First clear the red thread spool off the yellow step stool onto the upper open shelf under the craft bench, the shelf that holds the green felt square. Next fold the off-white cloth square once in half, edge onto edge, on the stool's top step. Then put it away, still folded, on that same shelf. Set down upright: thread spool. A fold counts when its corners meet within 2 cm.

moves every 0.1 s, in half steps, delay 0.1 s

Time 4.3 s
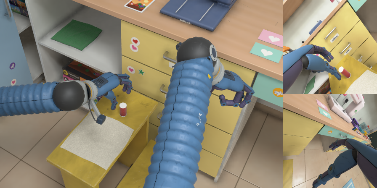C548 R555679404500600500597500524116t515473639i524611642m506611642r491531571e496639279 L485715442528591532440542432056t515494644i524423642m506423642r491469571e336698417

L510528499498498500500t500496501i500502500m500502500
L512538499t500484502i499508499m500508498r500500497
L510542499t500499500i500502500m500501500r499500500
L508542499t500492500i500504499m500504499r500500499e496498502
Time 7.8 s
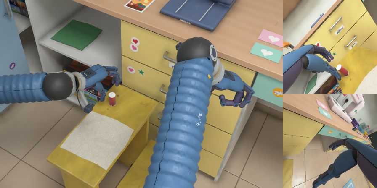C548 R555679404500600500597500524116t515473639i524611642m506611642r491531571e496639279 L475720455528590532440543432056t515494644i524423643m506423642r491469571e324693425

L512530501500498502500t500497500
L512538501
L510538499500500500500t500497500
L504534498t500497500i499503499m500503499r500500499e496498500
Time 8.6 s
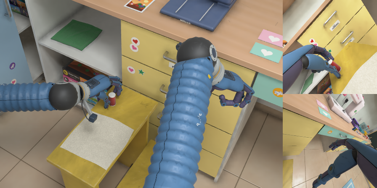C548 R555679404500600500597500524116t515473639i524611642m506611642r491531571e496639279 L477731455528591532440542432047t515489644i523428642m506427642r492469571e325694422

hold
Lt500498500i500502500m500502500
Lt500495500i500505500m500505500
Lt500495500i500505500
Lt500495500i500505500m500505500
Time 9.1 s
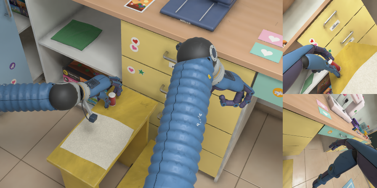C548 R555679404500600500597500524116t515473639i524611642m506611642r491531571e496639279 L477731455528591532440542432041t515486644i524431642m506430642r491469571e325694422

Lt500495500i500505500m500505500
Lt500495500i500505500m500505500
Lt500495500i500505500m500505500
Lt500495500i500505500m500505500
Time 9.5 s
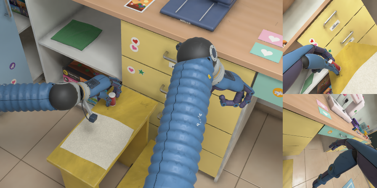C548 R555679404500600500597500524116t515473639i524611642m506611642r491531571e496639279 L477731455528591532440542432028t515480644i524437642m506436642r491469571e325694422

Lt500495500i500506500m500505500
Lt499500500i500500499m500505500
Lt500496500i499502499m500501499r500500499
Lt500491500i499504498m500502498r500500497
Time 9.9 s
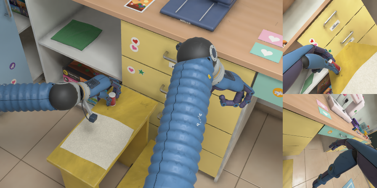C548 R555679404500600500597500524116t515473639i524611642m506611642r491531571e496639279 L477731455528591532440542432024t515479644i524439642m506440643r491469571e325694422

Lt501489501i499505499m500502498r500500496
Lt501492501r500500496
Lt501494500r500500496
Lm500504498r500499496
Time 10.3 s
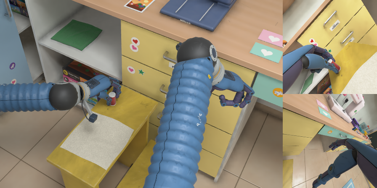C548 R555679404500600500597500524116t515473639i524611642m506611642r491531571e496639279 L477731455528591532440542432022t515476645i524439643m506439642r491469566e325694422

Lt500493500r500499496
L500496500r500499497
L494480504t501492500r500499497
L489464511t501492500i499505498r500499497
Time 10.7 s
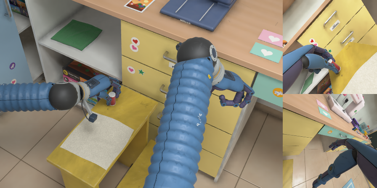C548 R555679404500600500597500524116t515473639i524611642m506611642r491531571e496639279 L477731455528591532440542432022t515477645i524439643m506440642r491467562e325694422

L480458525500494500500
L473464540500488500500t501491500r500498498e481488517
L462482563500482502500e479488515
L455496579500478502500i499506498r499498499e479490509
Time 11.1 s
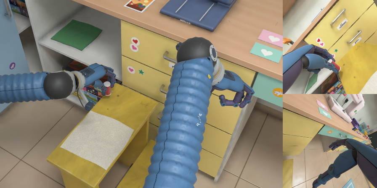C548 R555679404500600500597500524116t515473639i524611642m506611642r491531571e496639279 L473724461526591533443542429022t515476645i524439642m506440642r491466559e323693424

L452508587500478500500e478492505
L454514587502478500500t501490500m500504498e480492505
L454524587502480500500e481492509
L454528587502484502500e483490513
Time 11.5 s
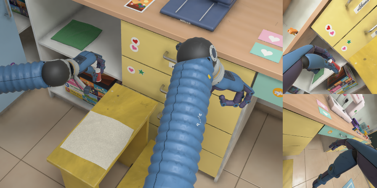C548 R555679404500600500597500524116t515473639i524611642m506611642r491531571e496639279 L461726481520591537457542420022t515476645i524439642m506439642r490464558e319691426

L456532587500486502500e485488515
L458530587500486500500e489488517
L458534587500488500500e491490517
L458538587502488500500e493492519
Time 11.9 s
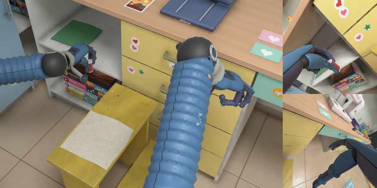C548 R555679404500600500597500524116t515473639i524611642m506611642r491531571e496639279 L452733500516591538465542416022t515476645i524439642m506439642r490464558e316689429

L464534589502488500500e503492520
L468532590500488502500e514494523
L480528592500490502500e524494530
L492524593502492500500e533494538
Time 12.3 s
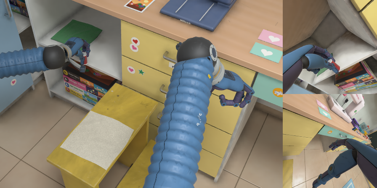C548 R555679404500600500597500524116t515473639i524611642m506611642r491531571e496639279 L444741520512591540472541413022t515476645i524439642m506439642r490464558e316687432

L508518594e541490545
L516514593500498500500e547488549
L526510590e556488550
L532508588e562488550
